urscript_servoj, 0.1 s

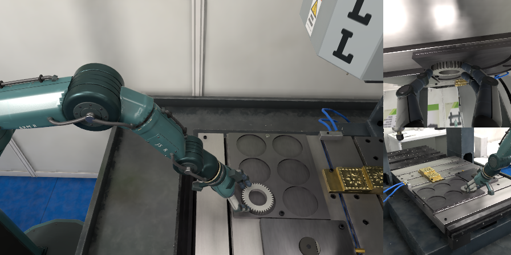R joints 3 -7 74 72 3 -5 -86, 735 32 242, 63 4 -78, 3 100 7, 50, tips 0 -33 122, 10 32 123, -10 32 123. Torso joints 776. Camera 615 -370 929, -3 68 -73, 100 3 -1
servoj([0.0520, -0.1259, 1.2845, 1.2613, 0.0587, -0.0895, -1.5037])
rq_move(134)
set_thumb([0.000, -0.033, 0.122])
set_index([0.010, 0.032, 0.123])
set_middle([-0.010, 0.032, 0.123])
set_torso([0.776])

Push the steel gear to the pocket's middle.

servoj([0.0663, -0.1382, 1.2909, 1.2447, 0.0517, -0.0791, -1.4981])
set_index([0.010, 0.031, 0.123])
